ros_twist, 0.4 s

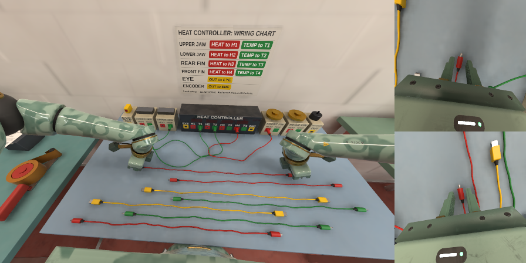R 405 -372 30, 1 -42 -91, -100 -1 0, 27. L 404 273 31, 1 41 -91, 100 0 1, 27. Base. Camera 142 5 536, 68 4 -73, 6 -100 0

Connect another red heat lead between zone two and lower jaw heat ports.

right_twist: {linear: {x: 0.002, y: 0.000, z: -0.031}, angular: {x: 0.00, y: 0.00, z: 0.00}}
right_gripper: {position: 0.027}
left_twist: {linear: {x: -0.002, y: 0.000, z: -0.030}, angular: {x: 0.00, y: 0.00, z: 0.00}}
left_gripper: {position: 0.027}
cmd_vel: {linear: {x: 0.000, y: 0.000}, angular: {z: 0.000}}
